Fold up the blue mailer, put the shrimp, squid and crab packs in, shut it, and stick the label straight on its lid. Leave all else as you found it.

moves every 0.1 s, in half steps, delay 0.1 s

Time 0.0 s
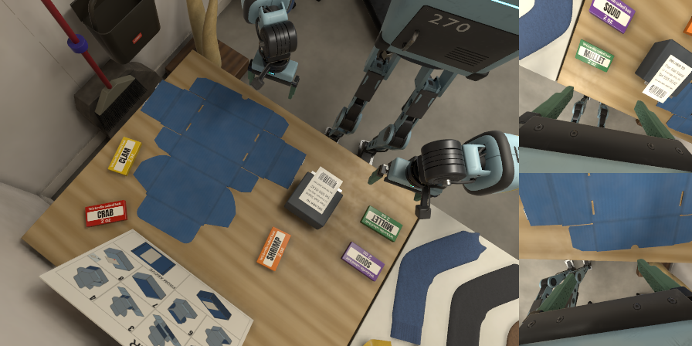C573 R519715379499600501406499535110e503644453 L594699300500600500406500535110e671650308

hold
R499496497500496500500e493454483 L507500499500506500500
R509494486500486500500e485394448 L521500497500514500500e509500495
R518492475500480500500 L531500495500520500500
R527494466501472498500 L537500493500524500500
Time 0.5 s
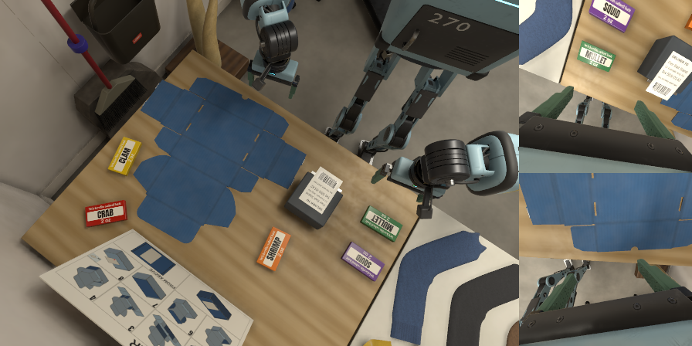C573 R519714378499600501404498529110e501634449 L597699300500600500409501542110e673650308

R526490464500468500500 L539500492500530500500
R525486461498468499500 L544498492500534500500
R527486462500466500500 L547498494500534500500
R527486462500466500500 L550498493500534500500
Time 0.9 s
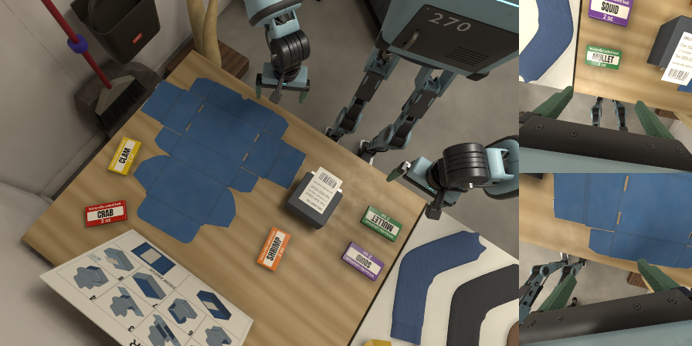C573 R525712370499600501400499506110e501619433 L605699298500600499421500561110e681650306

R528486460500466500500 L548498492500534500500
R527486462500466500500 L548498492501534498500
R527488462500464500500 L548500492501534498500e546492491
R527488462498466499500 L548500492500534500500
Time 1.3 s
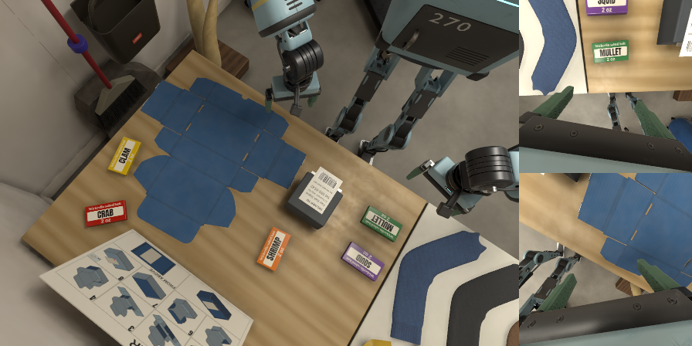C573 R531709361498600501402498480110e503612420 L616698297500600500439500579110e692650304

R527488462498466499500 L548498492500534500500
R527484462500466500500 L548496492500534500500
R527488462500466500500 L547500494501534498500
R527488462500466500500 L547500494503534499500
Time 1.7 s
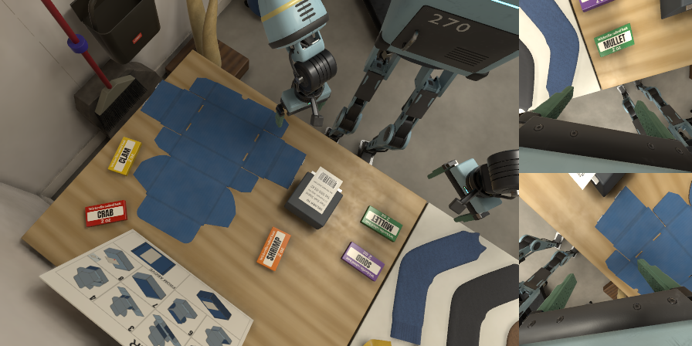C573 R537706353498600500411498455110e506608410 L626698295500600499462501592110e703649303

R527488462501466498500 L547500494500534500500
R527488462500466500500 L548500492500534500500
R527486462500466500500 L548500492500534500500
R525486461500466500500 L548498492500534500500
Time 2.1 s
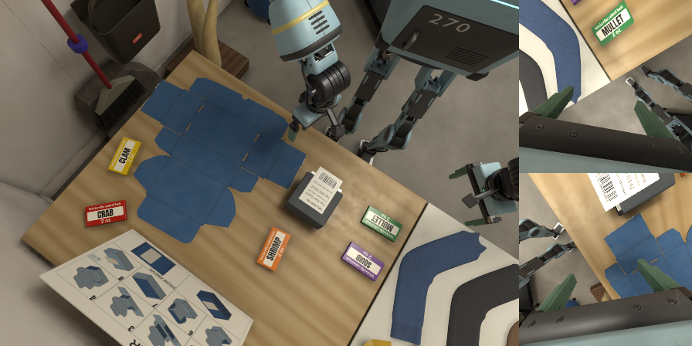C573 R543704344498600500425499434110e509606400 L637698294500600500487500599110e713649304

R526488459498464499500 L550498493501536498500
R527488462498466499500e510508469 L548498492501534498500
R527488462500466500500 L548500492500534500500e546488511
R527486462500466500500e507520472 L548500492500534500500
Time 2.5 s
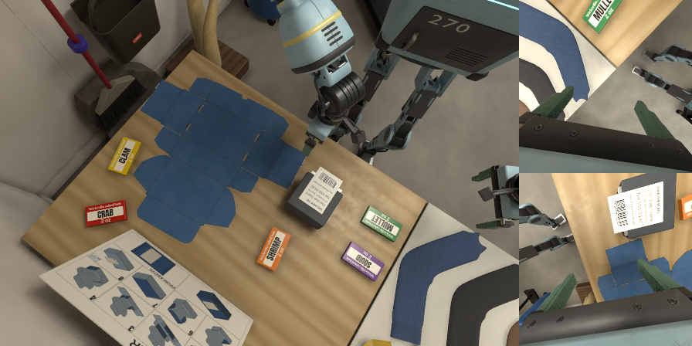C573 R549701336499600500445499416110e513606393 L647698292500600500513500599110e723648305

R527482457498466499500 L547494489500534500500e543488516
R521496470500472500500e510516474 L539504497501528498500
R511490481 L518494495
R502508501503496499500
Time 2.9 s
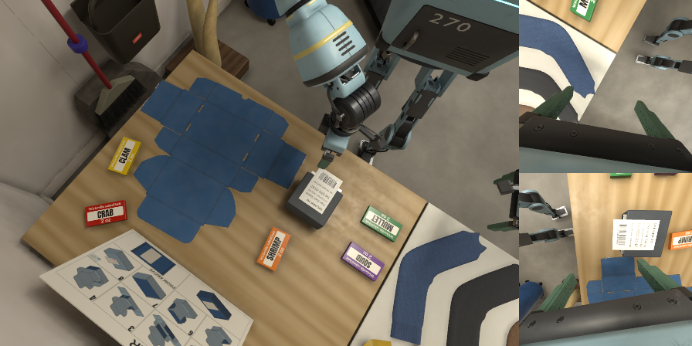C573 R554697328499600498465498406110e515608387 L656697291500600499535501594110e732645309

R497502501 L498502499500500500500
L498496499
hold
hold
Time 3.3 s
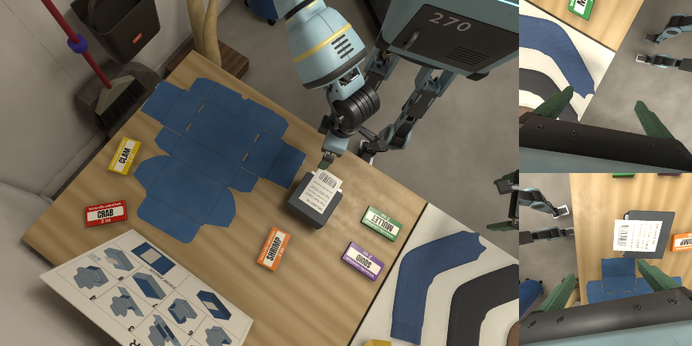C573 R554698328499600500466499406110e516609386 L656698291500600500535500594110e732646309

B500498500
B500495499
B500491498
B500488498
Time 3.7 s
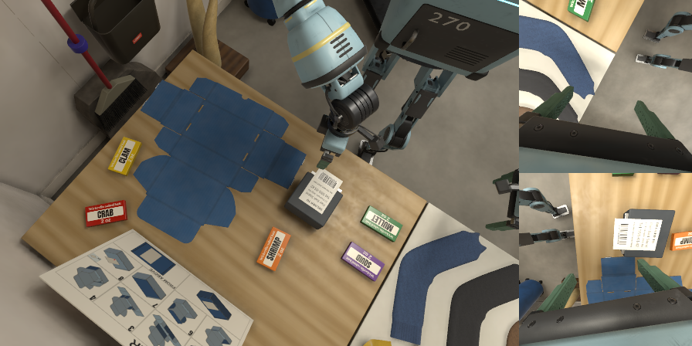C573 R553698329499600500466499406110e515609387 L655698291500600500535500594110e731646309

B501486498
B501483497
B501480496
B500478496
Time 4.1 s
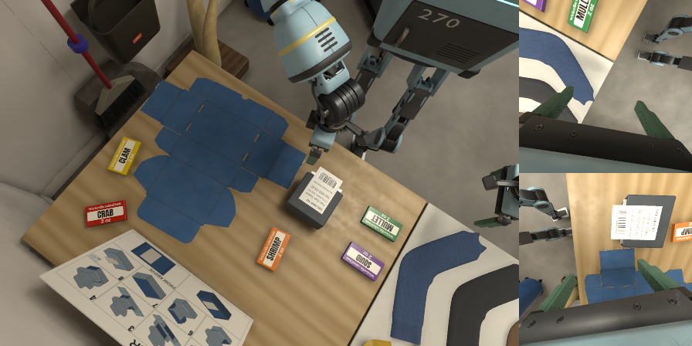C573 R546698332499600500465499406110e509609389 L648698293500600500536500593110e725646310

B500476495
B501473495
B501471495
B501469495
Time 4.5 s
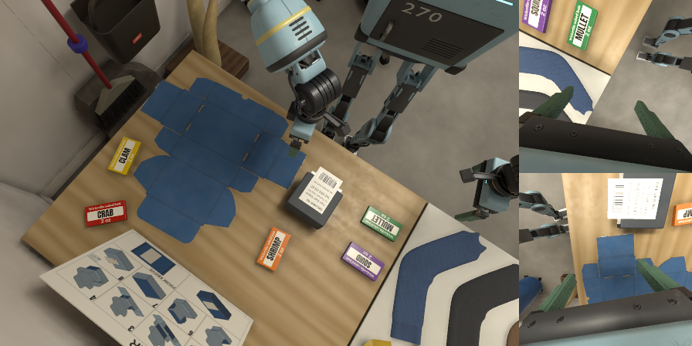C573 R532698338499600499463499407110e495609396 L634698298500600500537500593110e710646313

B501467494
B501466493
B501464493
B501463494
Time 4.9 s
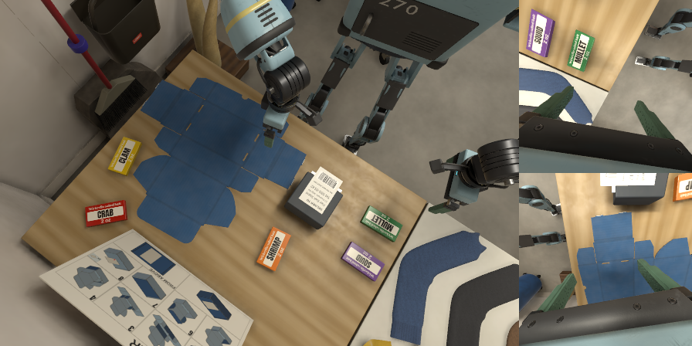C573 R517698345499600500461499408110e481609404 L617697303500600500539500592110e694646317

B501462494
B501461493
B500461492
B500461492
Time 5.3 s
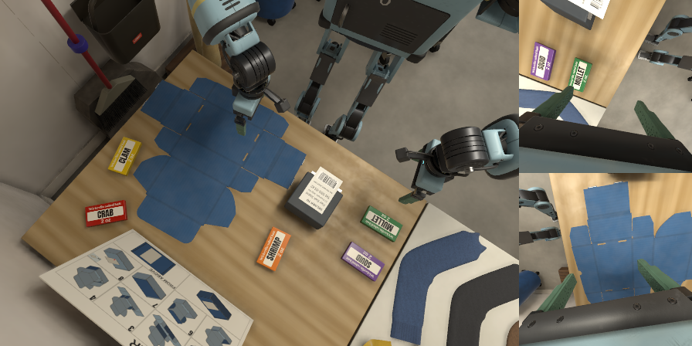C573 R501698352499600500460499408110e469609410 L601698308500600500541500591110e680646320

B501460493
B501460493
B501460493
B501461493
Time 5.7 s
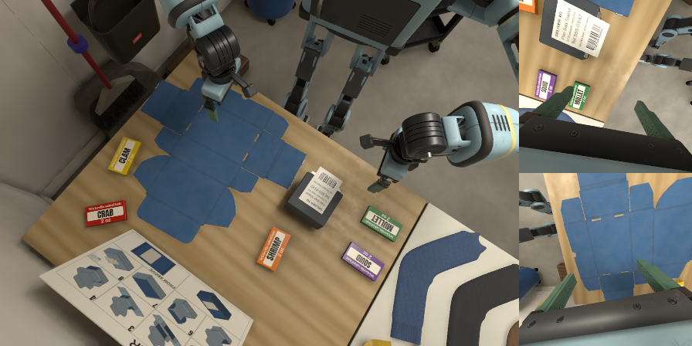C573 R481698362499600500458499409110e449609423 L580698316500600500543500590110e657646327

B501462493
B501464493
B501465494
B501466494
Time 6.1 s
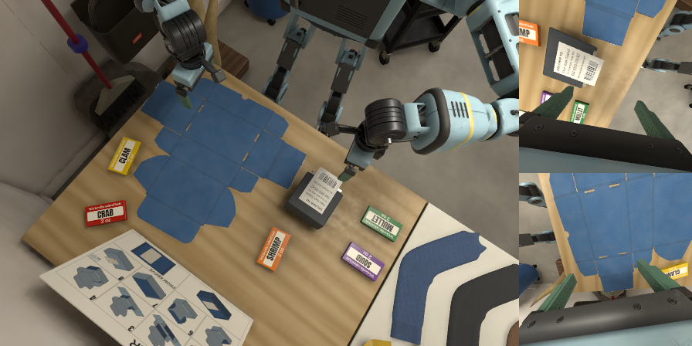C573 R467698369499600500456499410110e437609430 L565697321500600500545500589110e644646330

B501467494
B501468494
B501470495
B501473495
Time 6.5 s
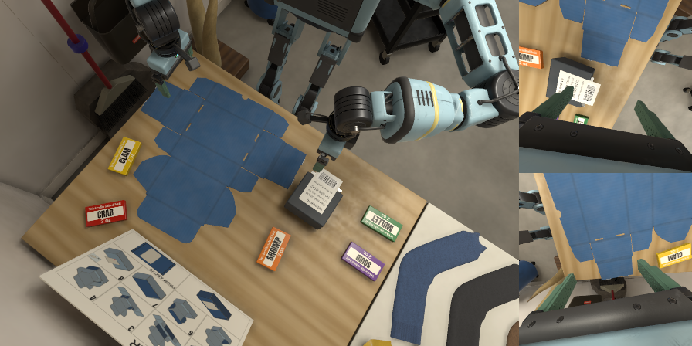C573 R451698378499600500454499411110e421609440 L548697328500600500547500589110e626646336

B500475495
B500478496
B501481497
B501483497
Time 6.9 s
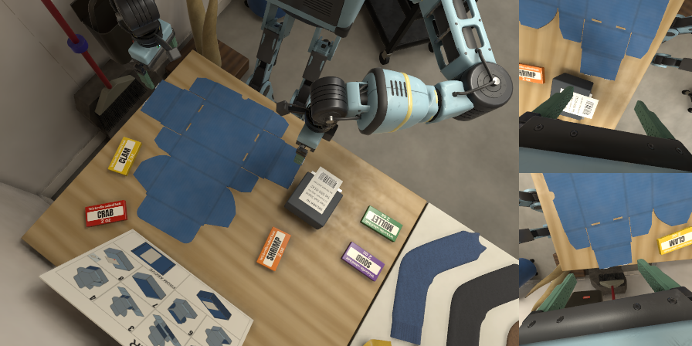C573 R442698384499600499453499412110e412609446 L538697333500600500548500588110e616646339

B500485497
B500488498
B500492498
B500495499
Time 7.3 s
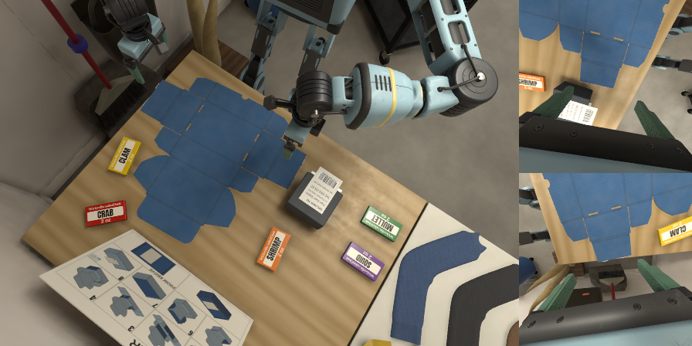C573 R437698387499600500452499412110e408609449 L533697335500600500548500588110e611646341

hold
hold
hold
hold
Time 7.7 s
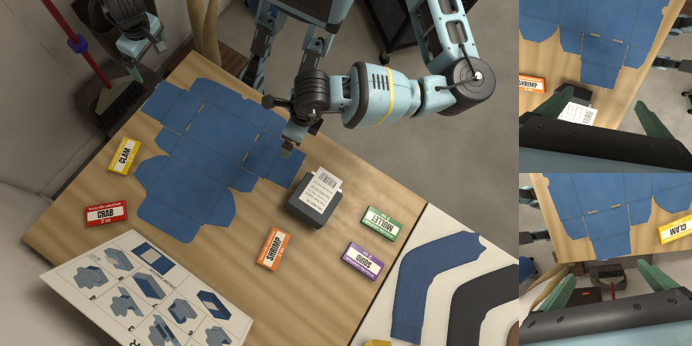C573 R436698387499600500452499412110e406609450 L532698335500600500548500588110e609646342

hold
E504499
E523494
E553486
E587477
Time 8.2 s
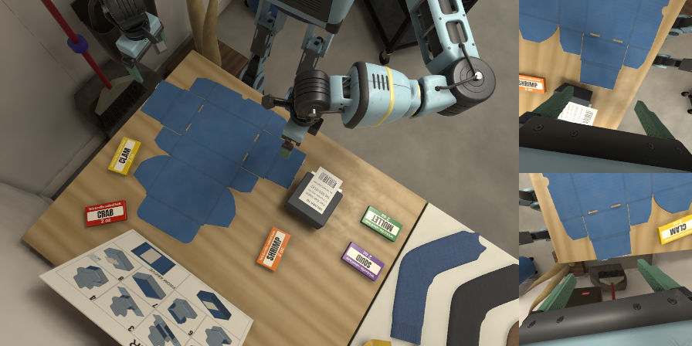C573 R436698387499600500452499412110e407609450 L532697335500600500548500588110e609646342

E613471
E623468
E615470
E591476
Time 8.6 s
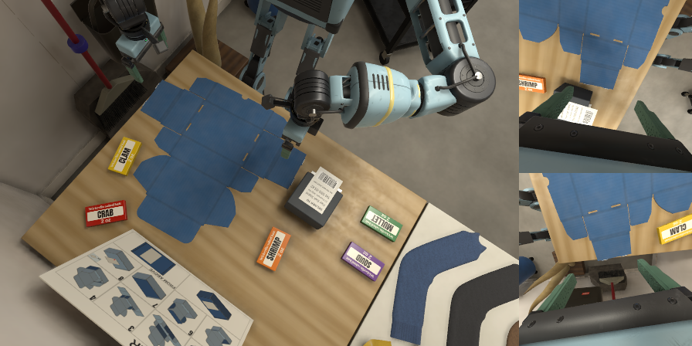C573 R436698387499600500452499412110e406609450 L532698335500600500548500588110e609646342

E556485
hold
hold
hold
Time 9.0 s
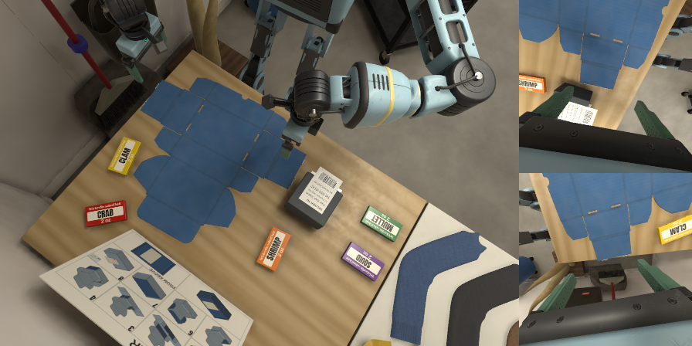C573 R436698387499600500452499412110e407609450 L532697335500600500548500588110e610646342

hold
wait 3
R496500502
R488498507501504502500
R474496514500506504500
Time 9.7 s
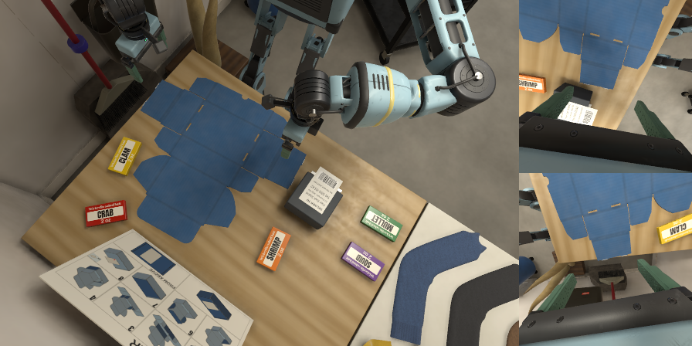C573 R435698387499600500452499412110e406609450 L532698335500600500548500588110e610646342

R461494521501510506500
R448494531501512506500e491486534
R440492540502516508500
R434492550502520508500e488486552
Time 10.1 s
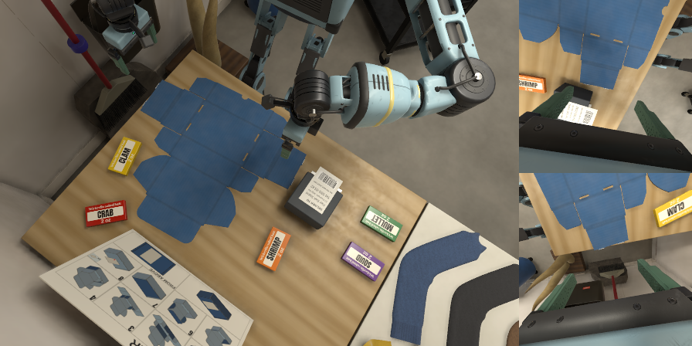C573 R426697393495600501445498416110e405607455 L532698335500600500548500588110e610646341

R429488557502522508500
R426494568504524507500e489490568
R429500578504526507500
R434498584504528507500e493496579
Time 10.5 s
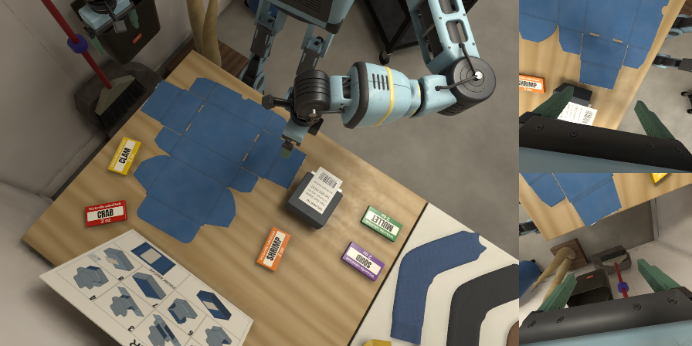C573 R410695406489599504432496427110e402605469 L532697335500600500548500588110e610646342

R444510593504530503500e495506583
R455512593503530501500
R467516593504528498500e496526589
R478524589503524496500e500530584
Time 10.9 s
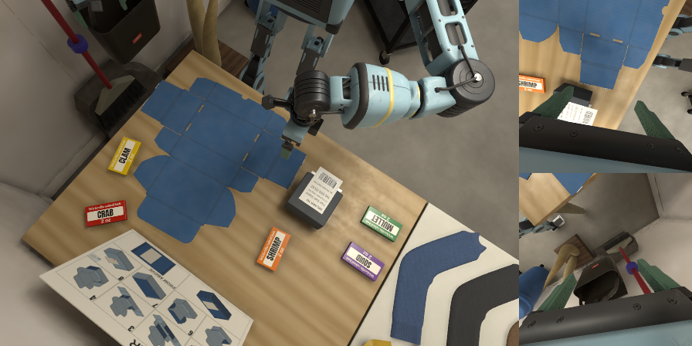C573 R399698428490599509416496446110e400609493 L532697335500600500548500588110e610646342

R490534581503518496500
R501544572503512496500e503552569
R507540558502504499500
R513542545502496499500e506558549
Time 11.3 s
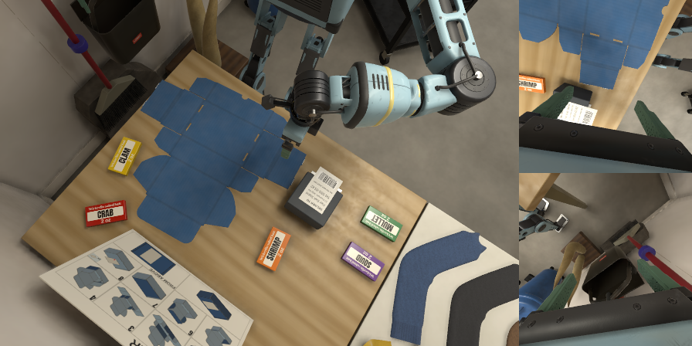C573 R398705442493599510411499454110e401617506 L532697335500600500548501588110e609645342

R524548532502492499500e505572543
R532548517497490499500e507574533 Le499498498
R539546504496486497500
R547544490496482497500e505576509
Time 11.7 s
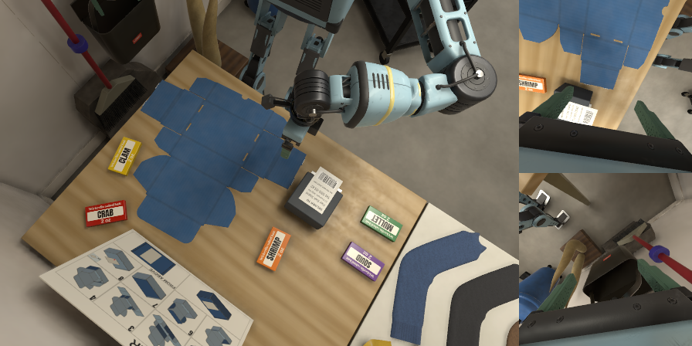C573 R403715448494599509414499448110e402630515 L532698335500600500548500588110e609645342

R550538479495482498500e504576500
R555534467493480499500e502568487
R555524459491476500500
R560526456491474500500e501564472
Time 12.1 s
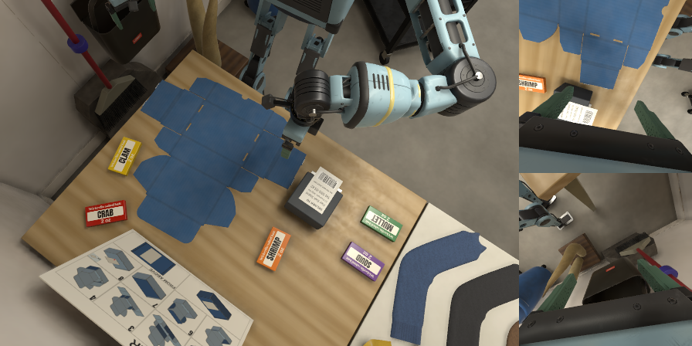C573 R415723442493600502425496434110e403650514 L532696335499600499548501588110e610644342

R560526456491476500500e500558466
R551508452490478503500e499544464
R550502454490478503500
R548504458490480503500e500536463
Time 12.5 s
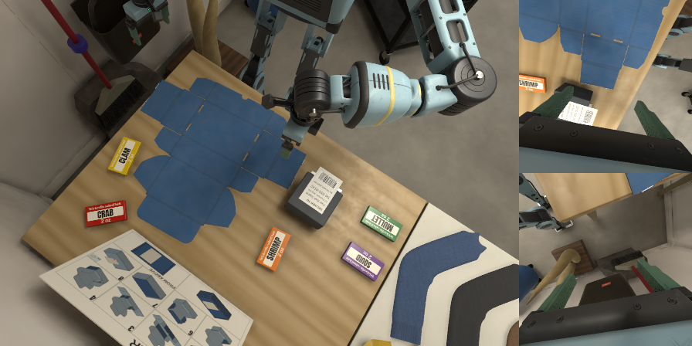C573 R426726433493600496436492424110e403659508 L532697335500600499548501588110e610645342

R542500461490480503500
R535496465491482505500e498520467
R532496471493486504500
R524496478495488503500e500512475
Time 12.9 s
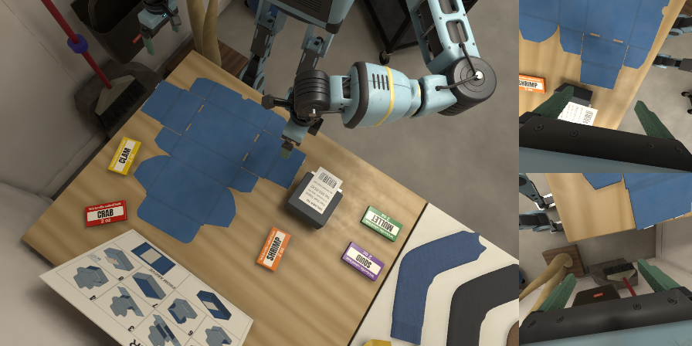C573 R435726425491599488448485416110e403666500 L532697335500600500548500588110e609645342

R518496483496490502500
R514496488496494502500
hold
R502500499
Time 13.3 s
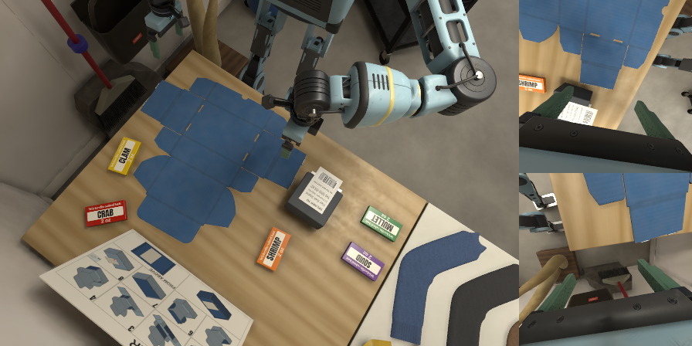C573 R439725422490598485453482414110e403668496 L532698335500600500548500588110e610645342

hold
hold
hold
hold
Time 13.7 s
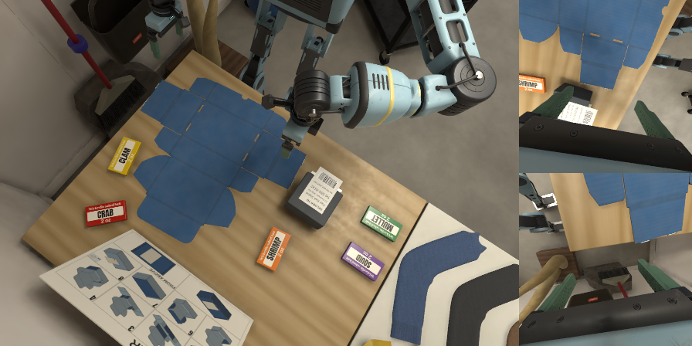C573 R439725422490598484453482414110e404669496 L532697335500600500548500588110e610645342

hold
hold
hold
hold
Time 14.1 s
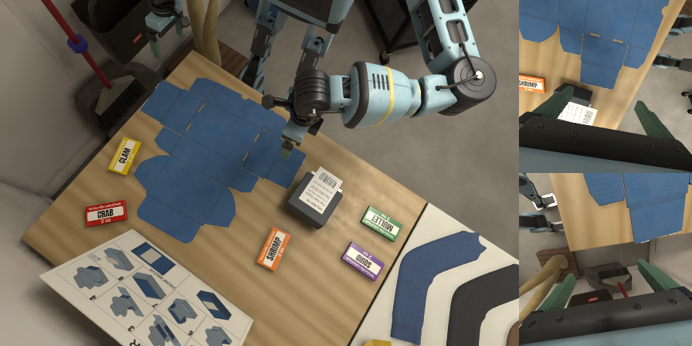C573 R439725422490598484453482414110e404669496 L532697335500600500548500588110e610645342

hold
hold
hold
hold
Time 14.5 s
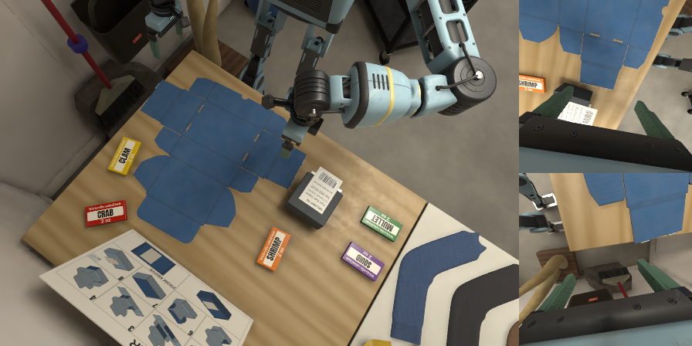C573 R439725422490598485453482414110e404669496 L532697335500600500548500588110e610645342

hold
hold
hold
hold
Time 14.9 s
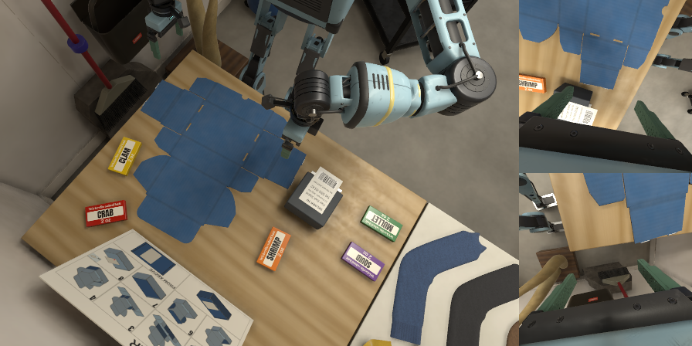C573 R439725422490598485453482414110e404669496 L532697335500600500548500588110e610645342

hold
hold
hold
hold
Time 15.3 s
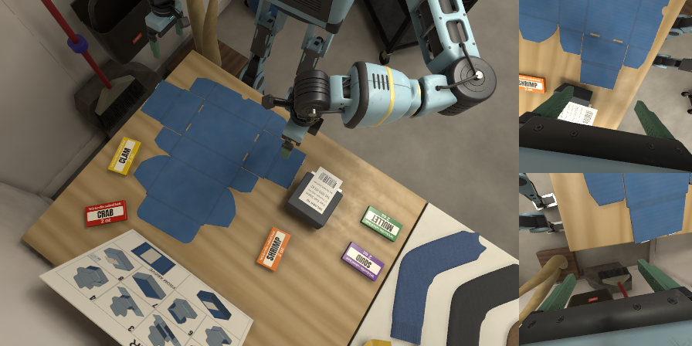C573 R439725422490598485453482414110e404669496 L532697335500600500548500588110e610645342

hold
hold
hold
hold
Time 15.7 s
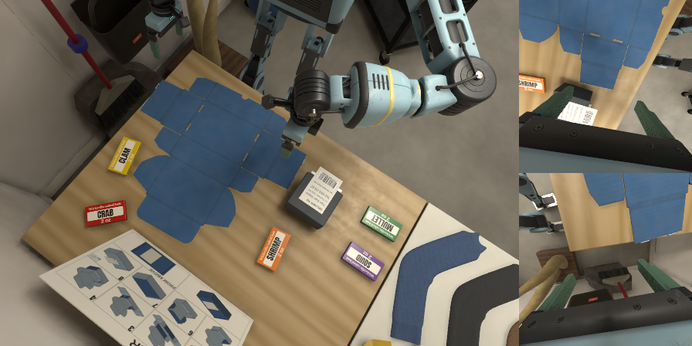C573 R439725422490598485453482414110e404669496 L532697335500600500548500588110e610645342

hold
hold
hold
hold
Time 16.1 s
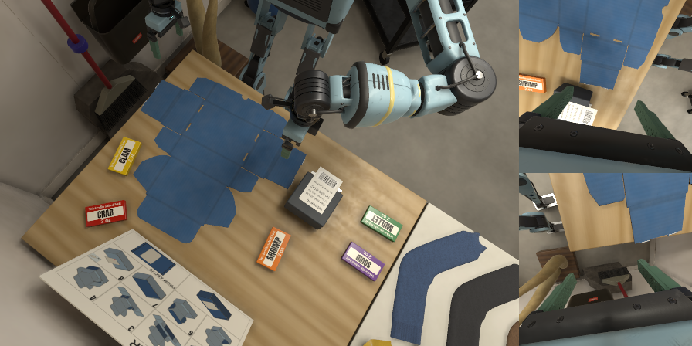C573 R439725422490598485453482414110e404669496 L532697335500600500548500588110e610645342

hold
hold
hold
hold
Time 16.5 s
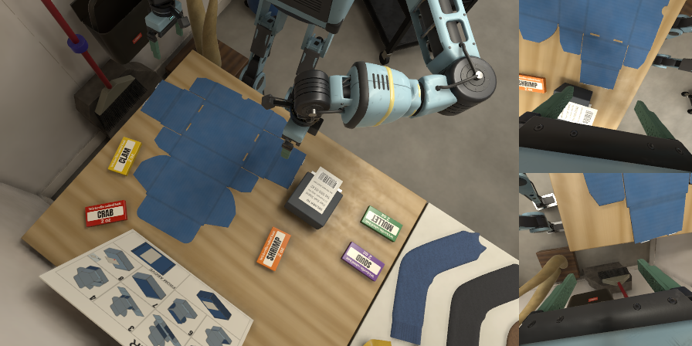C573 R439725422490598485453482414110e404669496 L532697335500600500548500588110e610645342

hold
hold
hold
hold
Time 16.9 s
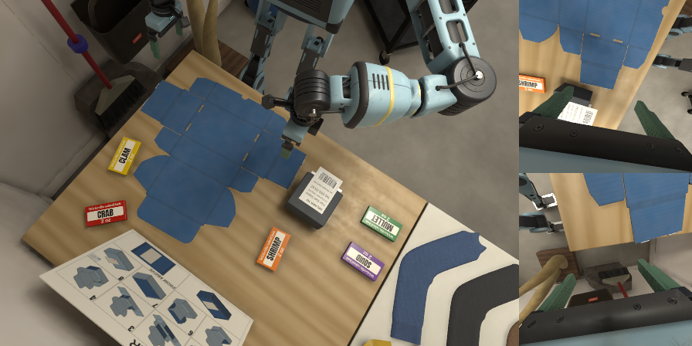C573 R439725422490598484453482414110e404669496 L532697335500600500548500588110e610645342

hold
hold
hold
hold
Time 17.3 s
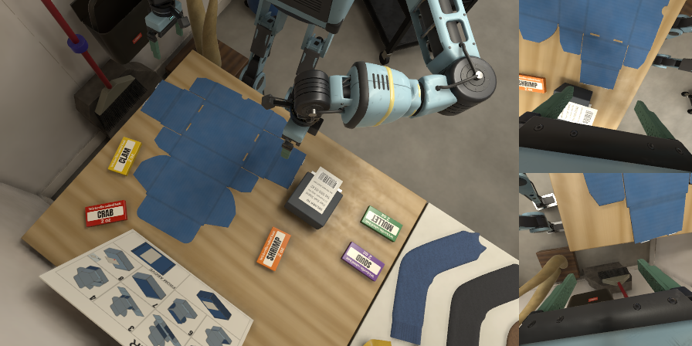C573 R439725422490598484453482414110e404669496 L532697335500600500548500588110e610645342

hold
hold
hold
hold
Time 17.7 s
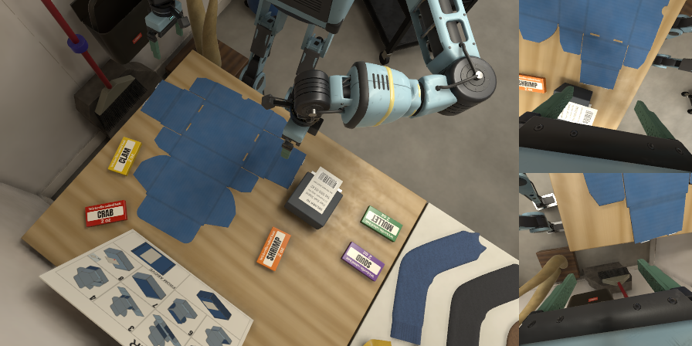C573 R439725422490598485453482414110e404669496 L532697335500600500548500588110e610645342

hold
hold
hold
hold
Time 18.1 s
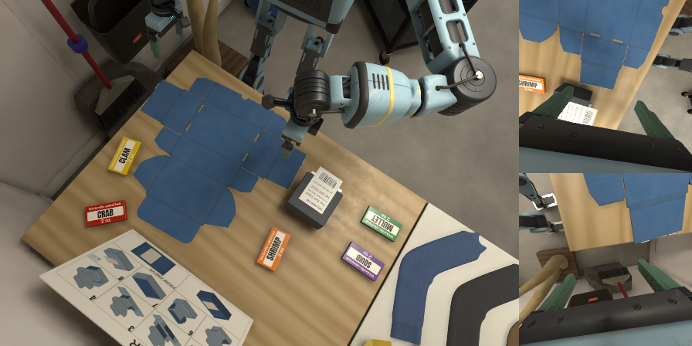C573 R439725422490598485453482414110e404669496 L532697335500600500548500588110e610645342

hold
hold
R514500492498498501500 L491510505500486500500
R527500487496498502500 L483522507500470500500
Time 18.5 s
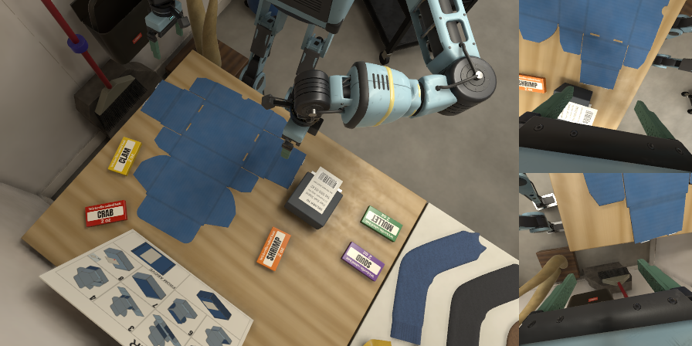C573 R440725421490598484453481414110e404670495 L531698335500600500545500589110e609646341

R532500487496500502500 L480528509500466500500
R531500485 L480526509500466500500
R533500484496500502500e507522471 L481524511500466500500
R531500485496500502500 L481524511500464500500
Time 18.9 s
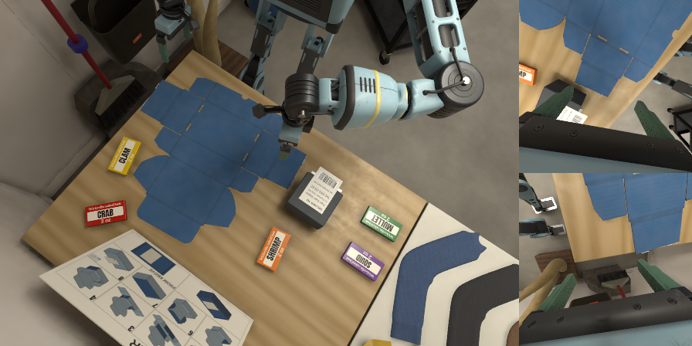C573 R447725418489598481454478414110e406675489 L527704337500600500520500598110e605649341

R532498487496500502500 L481526511500464500500
R533498486 L479526512500466500500
R533500484496500502500 L480526509500466500500
R531500485496500502500 L480524509500466500500
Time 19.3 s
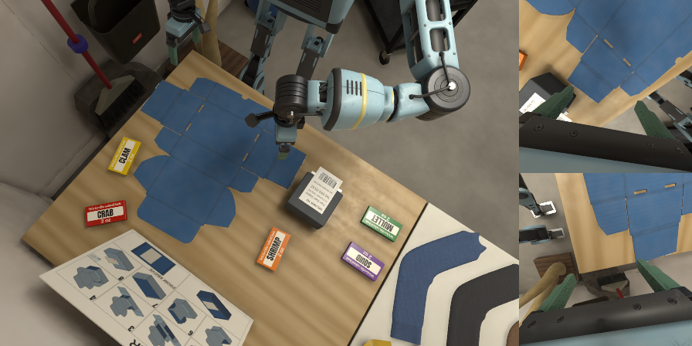C573 R453725415487597480454476415110e408679485 L523709339500600500497500600110e601652341

R532500487496500502500 L480526509500466500500
R532500487496500502500 L480524509498466501500
R532500487496500502500 L481526511500466500500
R531500485 L478526510500466500500
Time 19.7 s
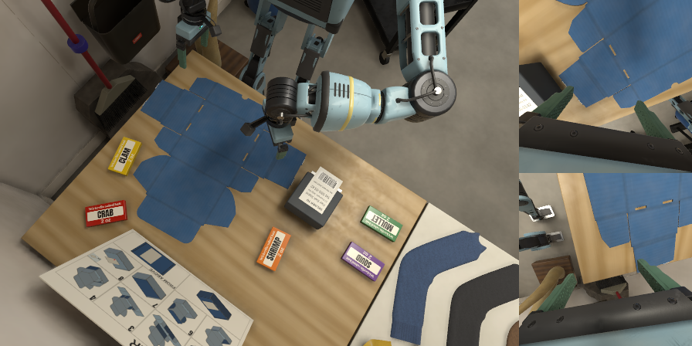C573 R460725413486596477454473415110e412685478 L519714341500600500471501596110e597656342

R531500485496500502500 L480526509500466500500
R531500485 L481524511501466502500
R533498486496500500500 L482524510498466501500
R532500487496500502500 L480526509500466500500e480514504
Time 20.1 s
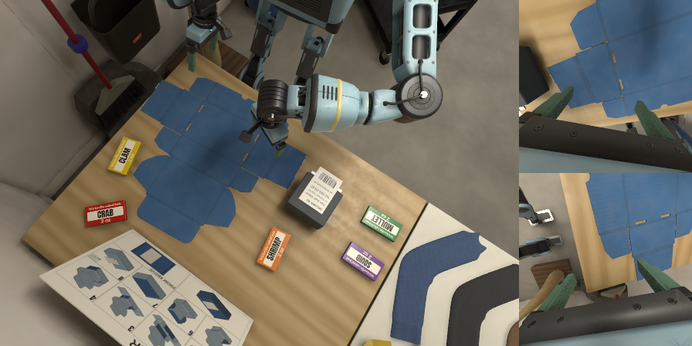C573 R466725409485596475454471416110e416689472 L514720343500600500447500585110e592661343

R532500487496500502500 L480526509500466500500
R532500487496500502500 L478526510500466500500
R530500488496500502500 L481526511500466500500
R527502492496500502500 L481526511500466500500
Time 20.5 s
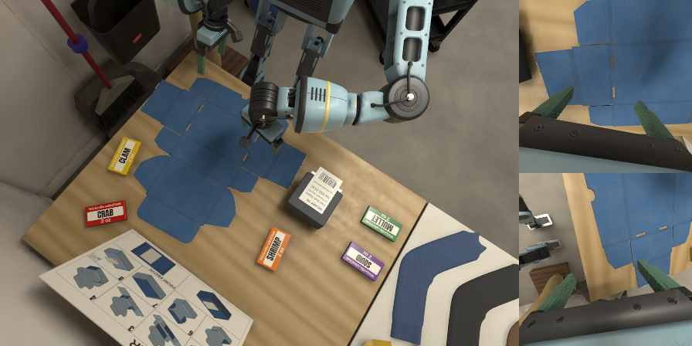C573 R473725407484595472455468417110e421693466 L510726345501600500427500569110e588664344

R527502492495500503500 L481524511498466501500
R528502494495500503500 L481526511498468501500
R528500494495500503500 L489528504501480502500
R527500495496500502500 L496530500
